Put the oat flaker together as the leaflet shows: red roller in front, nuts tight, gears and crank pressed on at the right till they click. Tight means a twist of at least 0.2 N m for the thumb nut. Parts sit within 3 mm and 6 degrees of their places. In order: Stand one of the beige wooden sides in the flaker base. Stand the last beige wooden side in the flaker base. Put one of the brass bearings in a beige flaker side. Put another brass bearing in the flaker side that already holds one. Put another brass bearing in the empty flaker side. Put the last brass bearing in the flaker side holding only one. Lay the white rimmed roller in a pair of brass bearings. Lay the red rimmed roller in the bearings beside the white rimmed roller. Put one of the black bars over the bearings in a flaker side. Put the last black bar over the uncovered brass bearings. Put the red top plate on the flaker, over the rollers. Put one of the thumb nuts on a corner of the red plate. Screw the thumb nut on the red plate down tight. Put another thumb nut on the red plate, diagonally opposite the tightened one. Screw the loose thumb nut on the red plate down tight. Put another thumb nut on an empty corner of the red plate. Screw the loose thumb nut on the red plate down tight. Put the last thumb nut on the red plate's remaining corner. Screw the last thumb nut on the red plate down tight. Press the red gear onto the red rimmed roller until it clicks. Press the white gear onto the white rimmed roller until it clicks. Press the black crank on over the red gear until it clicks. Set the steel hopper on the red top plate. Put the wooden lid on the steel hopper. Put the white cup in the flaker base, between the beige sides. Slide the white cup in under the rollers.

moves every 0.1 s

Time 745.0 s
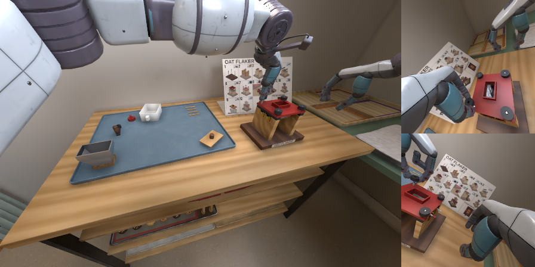C539 R632563377494599510478489597045t522525653i529590655m506591654e673540241 L564558384500600500442500418009t522463653i523423655m509444578e443501316

L499500498
L499499499
hold
hold
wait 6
L500501499
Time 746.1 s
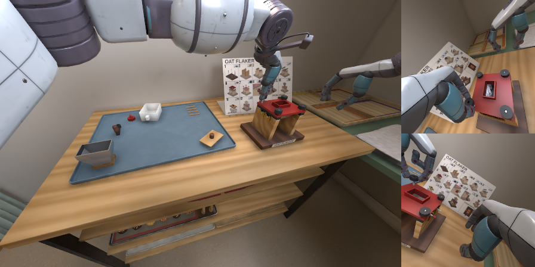C539 R632562377494599510478489597045t522525653i529590655m506591654e673540241 L564558383500600500442500418009t522463653i523423655m509444578e443500316

L500502499
L499502499
L499502500
L500502500
hold
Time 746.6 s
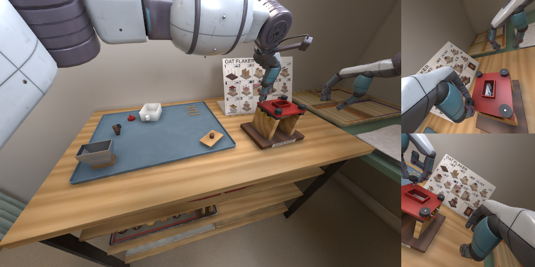C539 R632562377494599510478489597045t522525653i529590655m506591654e673540241 L564558383500600500442500418009t522463653i523423655m509444578e442500316

L501502499
hold
L500500500
hold
hold
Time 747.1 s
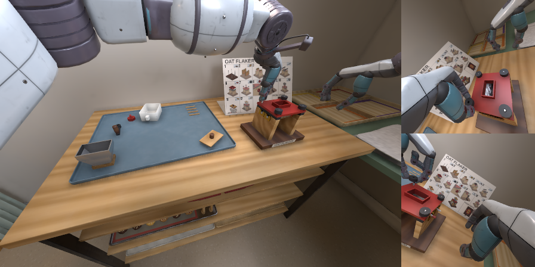C539 R632562377494599510478489597045t522525653i529590655m506591654e673540241 L564558383500600500442500418009t521463653i523423655m509444578e442500316

hold
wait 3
L501500501
L501500502
L501501502
L501500501
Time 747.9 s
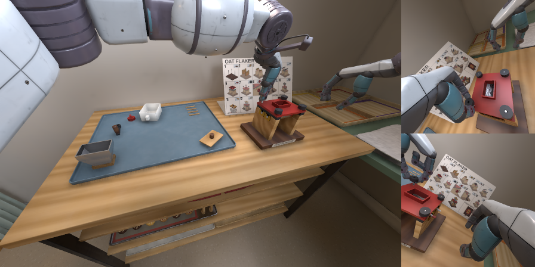C539 R632562377494599510478489597045t522525653i529590655m506591654e673540241 L564559383500600500442500418009t521463653i523423655m509444578e443501316

hold
hold
hold
hold
L500501500
hold
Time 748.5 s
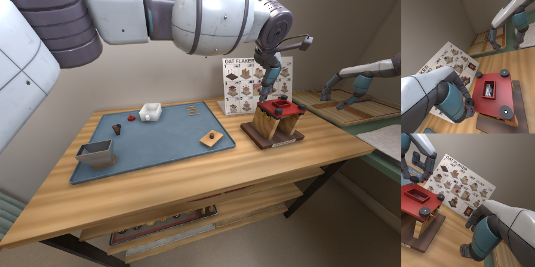C539 R632562377494599510478489597045t522525653i529590655m506591654e673540241 L565559383500600500442500418009t521463653i523423655m509444578e443501316

L500502500
hold
L500502500
L500502500
hold
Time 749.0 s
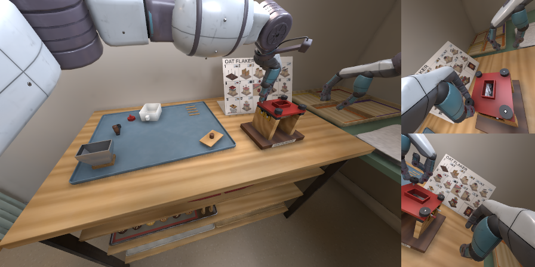C539 R632562377494599510478489597045t522525653i529590655m506591654e673540241 L565560383500600500442500418009t521463653i523423655m509444578e443501316

L499501500
L499502500
hold
L500502499
hold
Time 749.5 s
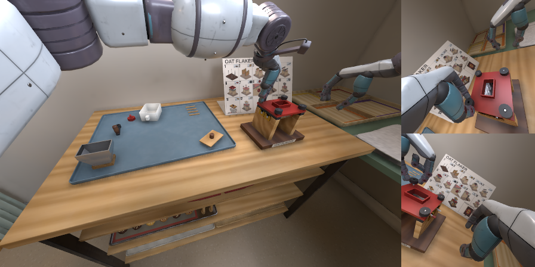C539 R632562377494599510478489597045t522525653i529590655m506591654e673540241 L564561383500600500442500418009t521463653i523423655m509444578e443502316

L500501500
L500502501
hold
L500502500
L500502500
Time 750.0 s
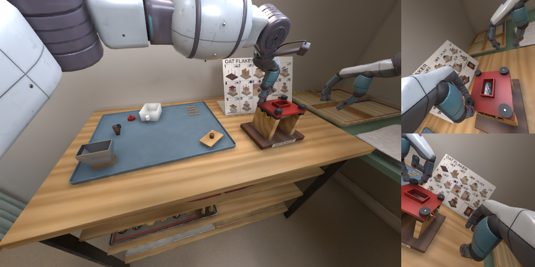C539 R632562377494599510478489597045t522525653i529590655m506591654e673540241 L564561383500600500442500418009t521463653i523423655m509444578e443502317

hold
L500502500
L499503500
L500500500
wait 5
Lt501492498i501508498
Lt500498499i500502499m500500502
Lt500505500i500495500m500500503
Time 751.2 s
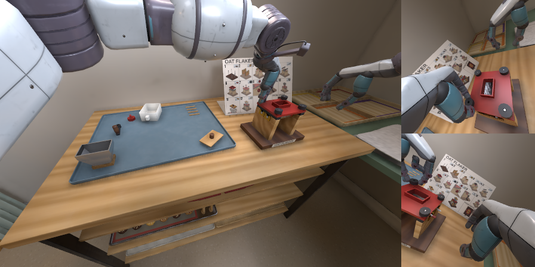C539 R632562377494599510478489597045t522525653i529590655m506591654e673540241 L564561383500600500442500418011t521464653i523422655m509444579e443502317

Lm500500504
hold
Lm500500502
Lm500500502
Lt500499500i500502500
Lt500495499i500505499m500500502
Lt501490499i501510499
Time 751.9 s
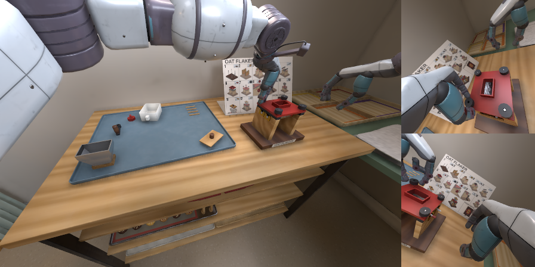C539 R632562377494599510478489597045t522525653i529590655m506591654e673540241 L564562383500600500442500418014t521466653i523420655m509444584e443502317

Lt501488498i501511498
Lt499490498i502510498m500500501
Lt498491498
Lt496490499i504510498
Lt495490499i505510498m500500501
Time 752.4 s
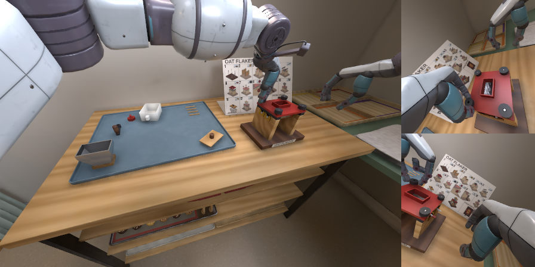C539 R632562377494599510478489597045t522525653i529590655m506591654e673540241 L564561383500600500442500418009t520463653i524422655m509444585e443502317

Lt495488498i506511497
Lt496487498i506512497
Lt497487498i504513497
Lt498487499i502513498
Lt500487499
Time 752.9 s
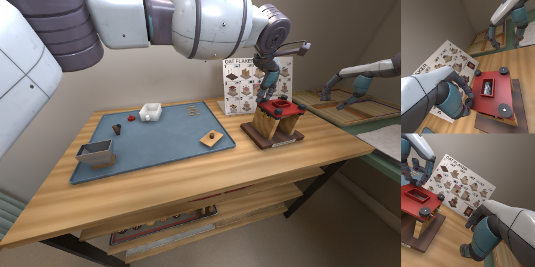C539 R632562377494599510478489597045t522525653i529590655m506591654e673540241 L564561383500600500442500418002t509458653i536427655m509444586e443502317

Lt496497500i503502500
Lt495500499i505499499
Lt496502499i504498499
Lt501505500i499495500
L500500500t509509500i492492500
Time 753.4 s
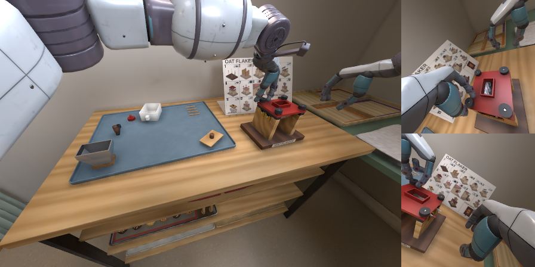C539 R632562377494599510478489597045t522525653i529590655m506591654e673540241 L564562383500600500442500418003t503458653i541427655m509444586e443502317

Lt515509500i486492500
Lt515507500i486494500
Lt510501499i491500499
Lt505494499i497507499
Lt502489498i500511498
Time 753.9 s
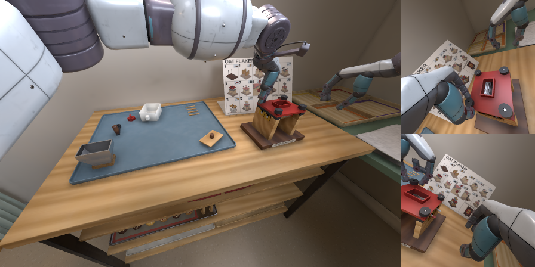C539 R632562377494599510478489597045t522525653i529590655m506591654e673540241 L564562383500600500442500418012t521465653i524421655m509444586e443502317

Lt499490499i501511499
Li502510498
Lt498490498i503510497
Lt496490498i504510497
Lt495489498i505511497
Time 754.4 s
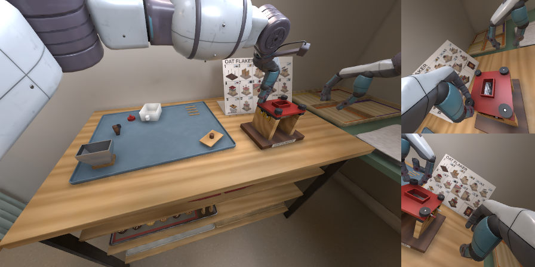C539 R632562377494599510478489597045t522525653i529590655m506591654e673540241 L564562383500600500442500418009t519463653i526423655m509444586e443502317

Lt495487498i506511497
Lt496486498i505512497
Lt497486498i503513497
Lt499487499i501513498
Lt496496500i503504500
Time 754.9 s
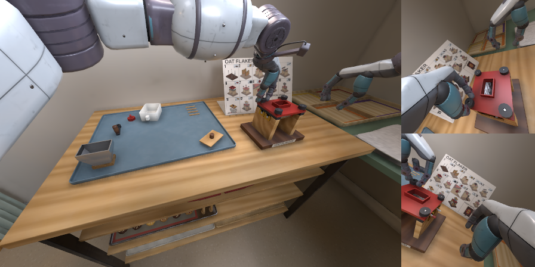C539 R632562377494599510478489597045t522525653i529590655m506591654e673540241 L564561383500600500442500418001t508457653i536427655m509444586e443502317

Lt495499500i504501500
Lt495501499i504499499
Lt499504500i501497500
Lt506508500i495493500
Lt514509500i488491500
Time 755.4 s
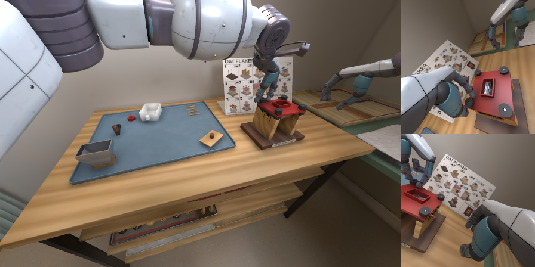C539 R632562377494599510478489597045t522525653i529590655m506591654e673540241 L564562383500600500442500418005t504460653i539425655m509444586e443502317

Lt516508500i485493500
Lt512503500i489498500
Lt506496499i494504499
Lt503490498i499510498
Lt502489498i501511498
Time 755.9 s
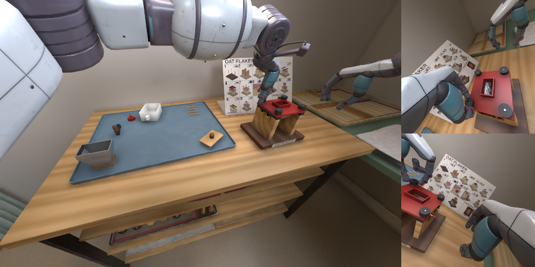C539 R632562377494599510478489597045t522525653i529590655m506591654e673540241 L564562383500600500442500418011t521464653i523422655m509444586e443502317

Lt499490498i502510498
Lt498491499i503510498
Lt497490498i504510497
Lt495489498i505511497
Lt495488498i506511497
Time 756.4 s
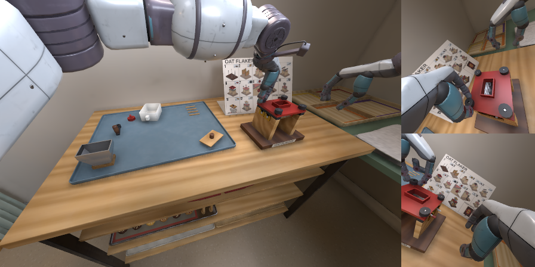C539 R632562377494599510478489597045t522525653i529590655m506591654e673540241 L564562383500600500442500418009t516462653i529423655m509444586e443502317

Lt495487498i505512497
Lt497486498i504513497
Lt498486499i502513498
hold
Lt496498500i503502500
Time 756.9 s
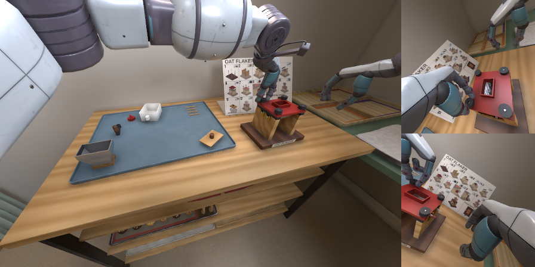C539 R632562377494599510478489597045t522525653i529590655m506591654e673540241 L564561383500600500442500418000t506456654i538429656m509444586e443502317

Lt495501499i504499499
Lt497502499i503498499
Lt503506500i498494500
Lt510509500i490491500
Lt515509500i485492500
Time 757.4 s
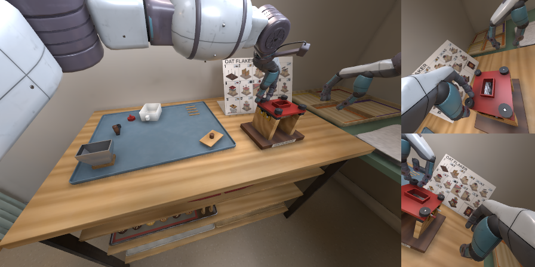C539 R632562377494599510478489597045t522525653i529590655m506591654e673540241 L564562383500600500442500418010t510463653i534421655m509444586e442502317

Lt514505500i487496500
Lt509499500i493502500
Lt505493499i498508499
Lt502489498i500511498
Lt499490498i501510498
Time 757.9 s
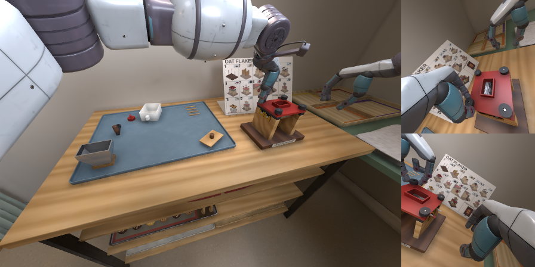C539 R632562377494599510478489597045t522525653i529590655m506591654e673540241 L564562383500600500442500418010t521463653i524422655m509444586e442502317

hold
Lt497490498i503510497
Lt496489498i505510497
Lt495488498i506511497
Lt495487498i506512497
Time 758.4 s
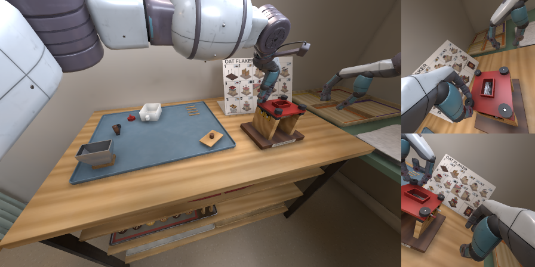C539 R632562377494599510478489597045t522525653i529590655m506591654e673540241 L564562383500600500442500418008t515462653i530423655m509444586e443502317

Lt496486498i505513497
Lt497486499i503513498
Lt499487499i501513498
Lt497496500i503504500
L500501500t495500499i504501499
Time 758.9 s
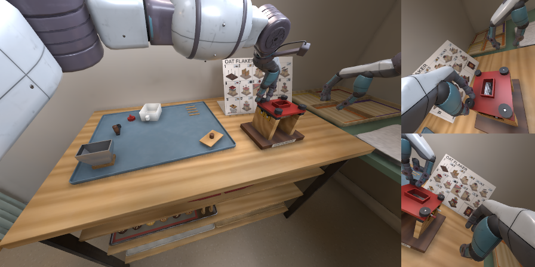C539 R632562377494599510478489597045t522525653i529590655m506591654e673540241 L564561383500600500442500418000t506456654i539429656m509444586e443502317

Li504499499
Lt500505500i500495499
Lt507508500i493492500
Lt514510500i486491500
Lt515508500i485493500
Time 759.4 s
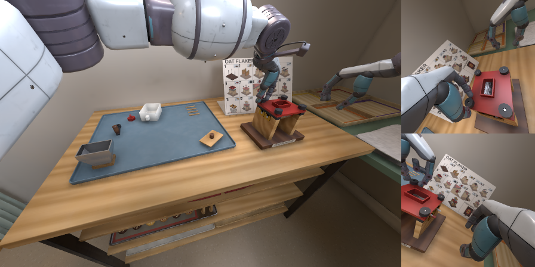C539 R632562377494599510478489597045t522525653i529590655m506591654e673540241 L564562383500600500442500418012t513465653i531420655m509444586e443502317

Lt511502500i490499500
Lt506495499i496506499
Lt503489498i500511498
Lt499489498i501511498
Li502510498
Lt498490498i503510498
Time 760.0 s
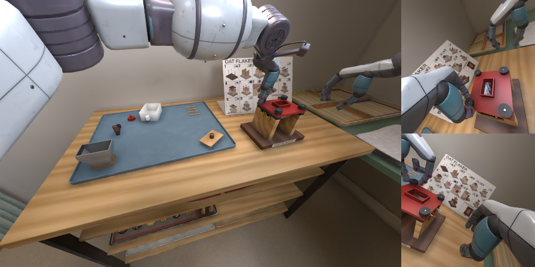C539 R632562377494599510478489597045t522525653i529590655m506591654e673540241 L564562383500600500442500418010t520463653i524422655m509444586e443502317

Lt497490498i504510497
Lt495489498i505511497
Lt495488498i506512497
Lt495486499i505512498
Lt497486499i504513498
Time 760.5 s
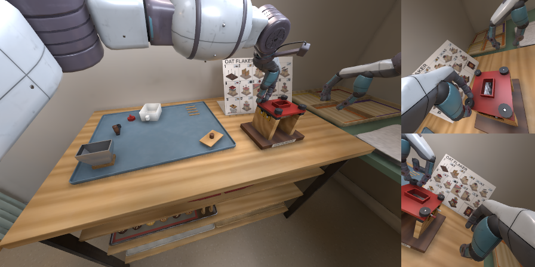C539 R632562377494599510478489597045t522525653i529590655m506591654e673540241 L564562383500600500442500418005t510460654i534425656m509444586e443502317

Lt499486499i502513498
Lt496495499i503505499
Lt496498499i503501499
Lt495501500i504499499
Lt499503500i502497500
